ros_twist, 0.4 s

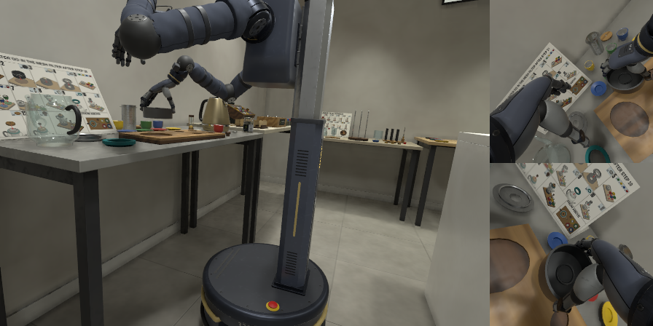R 505 60 912, 1 0 -100, 92 38 1, 96, tips 15 -14 121, 21 115 119, 4 114 121, -12 110 120, -28 106 101. L 480 230 1075, 0 0 -100, -94 34 0, 96, tips 15 12 123, 21 -106 124, 4 -106 125, -13 -107 122, -28 -104 102. Base. Camera -228 1029 931, 32 -93 -19, -94 -34 7

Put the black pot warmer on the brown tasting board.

right_twist: {linear: {x: -0.111, y: 0.169, z: -0.039}, angular: {x: 0.02, y: -0.01, z: 0.07}}
right_gripper: {position: 0.096}
right_thumb: {thumb_x: 0.000, thumb_y: 0.000, thumb_z: 0.000}
right_index: {index_x: 0.000, index_y: 0.000, index_z: 0.000}
right_middle: {middle_x: 0.000, middle_y: 0.000, middle_z: 0.000}
right_ring: {ring_x: 0.000, ring_y: 0.000, ring_z: 0.000}
right_little: {little_x: 0.000, little_y: 0.000, little_z: 0.000}
left_twist: {linear: {x: 0.000, y: 0.001, z: -0.001}, angular: {x: 0.00, y: 0.00, z: 0.00}}
left_gripper: {position: 0.096}
left_thumb: {thumb_x: 0.000, thumb_y: 0.000, thumb_z: 0.000}
left_index: {index_x: 0.000, index_y: 0.000, index_z: 0.000}
left_middle: {middle_x: 0.000, middle_y: 0.000, middle_z: 0.000}
left_ring: {ring_x: 0.000, ring_y: 0.000, ring_z: 0.000}
left_little: {little_x: 0.000, little_y: 0.000, little_z: 0.000}
cmd_vel: {linear: {x: 0.000, y: 0.000}, angular: {z: 0.000}}
